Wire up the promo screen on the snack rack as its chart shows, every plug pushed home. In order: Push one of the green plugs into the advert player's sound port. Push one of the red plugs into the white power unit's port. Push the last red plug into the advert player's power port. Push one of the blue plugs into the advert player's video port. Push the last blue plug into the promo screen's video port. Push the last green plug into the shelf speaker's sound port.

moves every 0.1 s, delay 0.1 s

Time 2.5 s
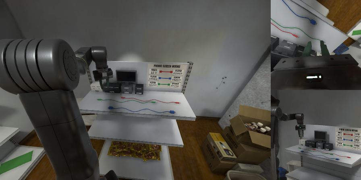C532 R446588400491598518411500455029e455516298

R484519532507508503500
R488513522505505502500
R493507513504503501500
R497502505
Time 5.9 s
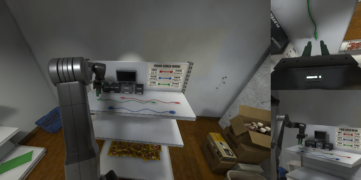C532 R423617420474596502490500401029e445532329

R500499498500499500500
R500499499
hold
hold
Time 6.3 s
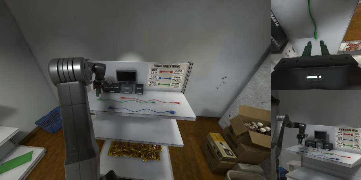C532 R423618420474597502492500400029e445532330

hold
R500502498
R500507497
R501513497
R501518497500499500500
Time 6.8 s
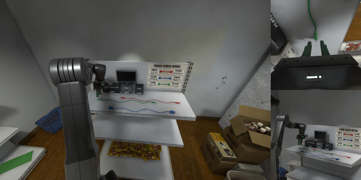C532 R423620420474597502491500400029e445533330

R501521498
R500520499
R500515499
R500509499
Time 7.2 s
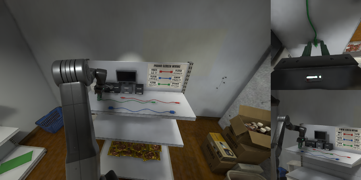C532 R423629419474597501492499400029e444534333

hold
hold
R500501499500500500471
hold
hold
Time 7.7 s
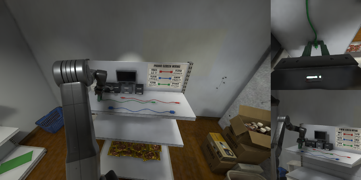C532 R423630420474596502492500400028e444535334

hold
hold
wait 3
R501496498
R501489498
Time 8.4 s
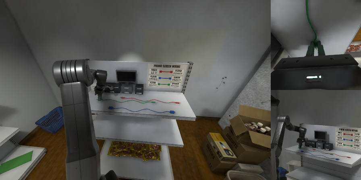C532 R423630420474596502492500400011e444535334

R502478499500503500500
R503472500500506500500
R507472502500511500500
R510477503500515500500
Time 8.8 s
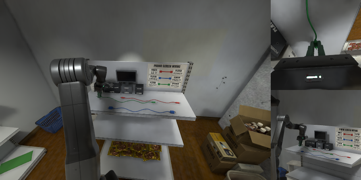C532 R425621420474596503486500401011e445533331

R512486504500517500500
R513494505501519500500
R513499505501519500500
R513499504500519499500
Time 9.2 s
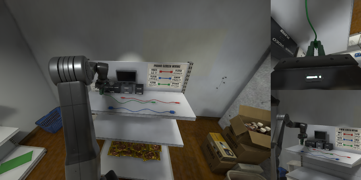C532 R430616423476596511460500408011e447531328

R513499504500519499500
R513499504500519500500
R513498504500519500500
R513498504500519500500
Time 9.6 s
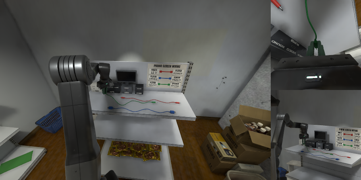C532 R436616425480597516435499424011e449530327

R513499504501519500500
R513499504501519500500
R512498504500519500500
R512498505500519500500
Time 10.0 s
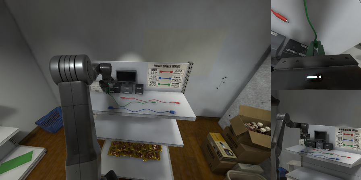C532 R441616427485596522416500446011e450529327

R513499505500519499500
R513499504500518499500
R513499504501518500500
R514499504501519500500
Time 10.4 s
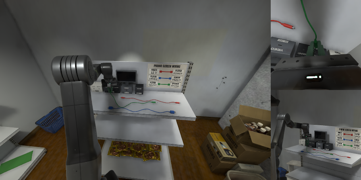C532 R447616430493597525404500471011e450530327

R514501504500519500500
R513503505500519500500
R511507505500516500500
R508510505500512500500
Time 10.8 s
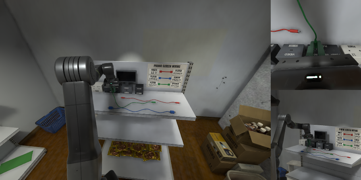C532 R453617433500597526400500500011e451531329

R506510507500508500500
R503507507
R501503505501501500500
R500500502
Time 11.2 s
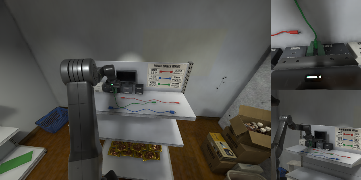C532 R455622436502597526400500509011e451534333

R500499500
hold
hold
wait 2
R500499500
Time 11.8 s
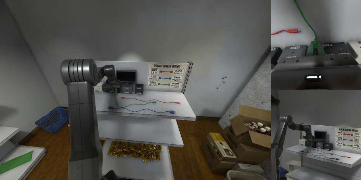C532 R455622437502596526400500510011e451535334

R501499502
R501500504
R501499505
R500498505500500500500
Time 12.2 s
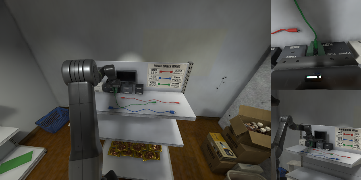C532 R455622438502597526400500510011e451535335

R500498504
R500499504
R500499504
R500499505
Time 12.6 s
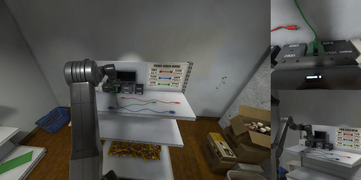C532 R455622441502597525400500510011e451537337

R500499505
R500500506
R501500507
R501499507
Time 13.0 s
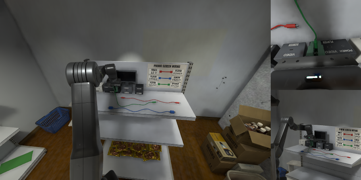C532 R456622442502597525400500510011e451538339

R500499507
R500499500501500500500
hold
hold
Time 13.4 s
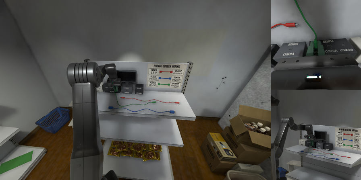C532 R456621443502597525400500510011e451539340

R500499500
hold
hold
R500499499
R500499497
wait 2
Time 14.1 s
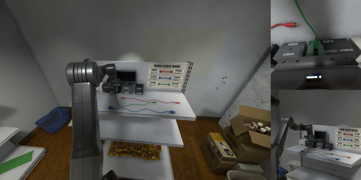C532 R456622442502597525400500510011e451538339

R500499497500500500515
R500499497500500500512
hold
hold
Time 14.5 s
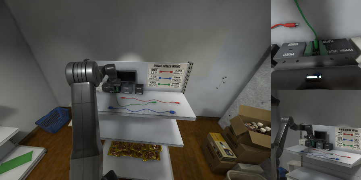C532 R456622442502597526400500510026e451538338

hold
hold
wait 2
R500495498
R500491498
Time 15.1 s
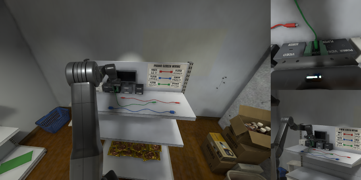C532 R456622442502597526400500510023e451538338

R500487498500498499500
R501485497500496499500
R503488496500492500500
R505494494500487500505
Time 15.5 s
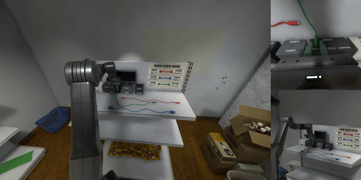C532 R456617442502597526400500507023e451537337

R507498493500483500500
R507499492500481500500
R508499492500481500500
R508499492500481500500
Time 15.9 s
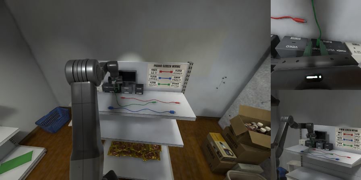C532 R458616439496597525401500483028e454535335

R507499491500481500500
R508499491500481500500
R508498492500481500500
R508498493500481500500
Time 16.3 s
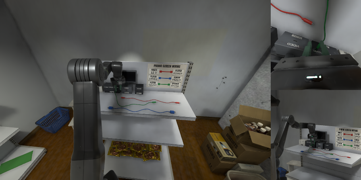C532 R462616436489597523411500455028e457534334

R507498492500481500500
R507499491500481500500
R507499491500481500500
R507499491500481500500
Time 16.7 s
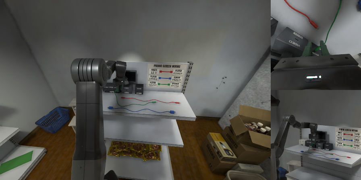C532 R465616433483597519427500431028e460534334

R507499492500481500500
R508499492500481500500
R508500492500481500500
R507501492500481500500
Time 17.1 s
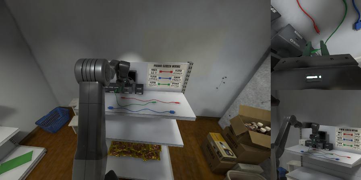C532 R468615430478597513450500413028e463534334

R507502491500481500500
R507503491500483500500
R505503493500487500500
R503502495500492500500
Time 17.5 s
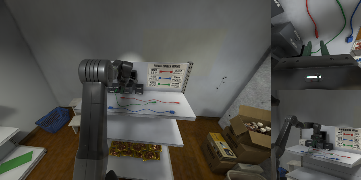C532 R472617427475597506476500403028e465535336

hold
R501499498500499500500
hold
hold
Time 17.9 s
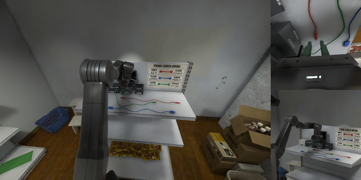C532 R473617426475597504484500401028e465536336

R500502499
R499507498
R499514498500499500500
R500518498
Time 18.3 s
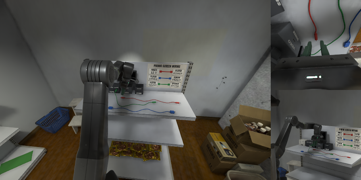C532 R473619426475597504484500401028e465536337

R501521498
R501520498
R500515498
R500508499
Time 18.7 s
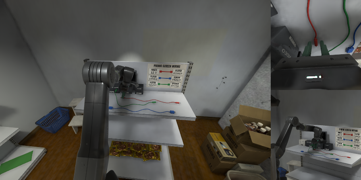C532 R473628426475597504485500401028e466538339

R500503499
hold
R500501498500500500472
hold
hold
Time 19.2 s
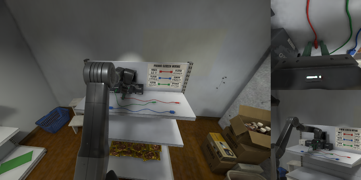C532 R473630426475597504485500401027e466539340

R500501499
hold
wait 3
R500496499
R500490499
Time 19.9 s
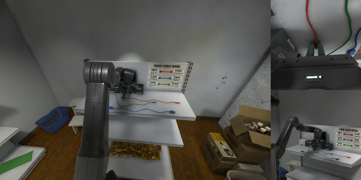C532 R473630426474597504485500401010e466539340

R497479499500502500500
R492472499500505500500
R486472501501510500500
R480478502500514500500
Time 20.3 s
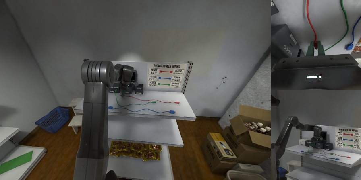C532 R471623426475597505481500402010e465536337

R476485503500517500500
R474493504500518500500
R474497504500518501500
R474499504501518501500
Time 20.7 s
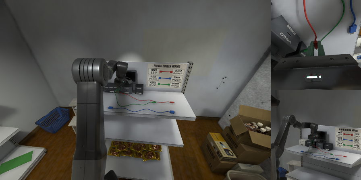C532 R462616428477597511458500409010e460533333

R474499503501518500500
R474499503500518500500
R474499504500518500500
R475499504500518500500
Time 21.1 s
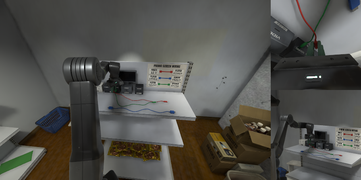C532 R450616430480597517435500424010e455532331

R475499504500518500500
R475499504501519500500
R474499503501519500500
R474499502500518500500
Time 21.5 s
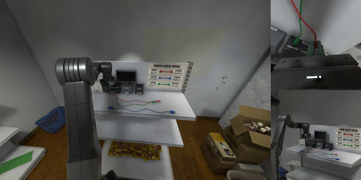C532 R439616433486597522416500445010e448532331

R475499503500518500500
R476499504500518500500
R476499504501518501500
R476499505501518501500
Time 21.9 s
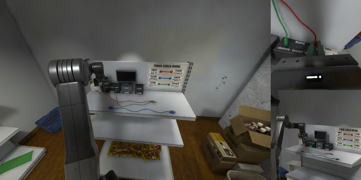C532 R428616435493597525404500471010e442534331

R476500505500518500500
R476502505500518500500
R480507505500515500500
R486511505500512500500
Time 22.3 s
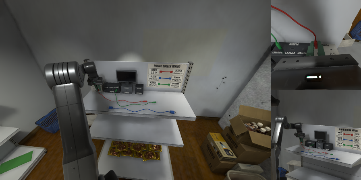C532 R418617438499597526400500498010e435538334

R492510506501507500500
R498507506
R500503504
R500500503
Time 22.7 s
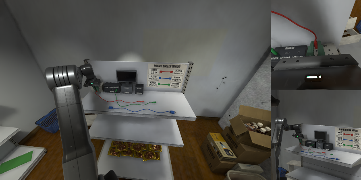C532 R414621440503596526400500509010e432542337

R500499501500500500500
hold
hold
hold
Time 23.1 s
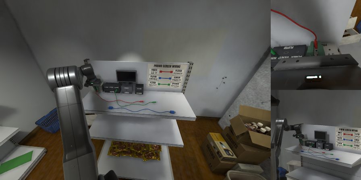C532 R414622442503596526400500509010e432543339

R500499500
R500498502500501500500
R501498504
R501499504
R501500504
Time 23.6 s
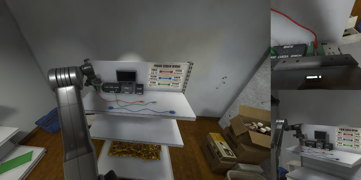C532 R414621443503596526401500510010e432544340

R500499505
R501499505
R501499506
R501499507
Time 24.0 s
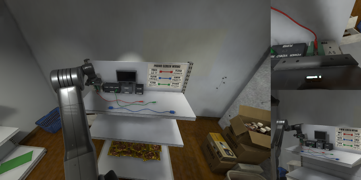C532 R414622445503597525401500510010e431546342

R500499508
R500499507
R500499499500500500500
R500499500501500500500
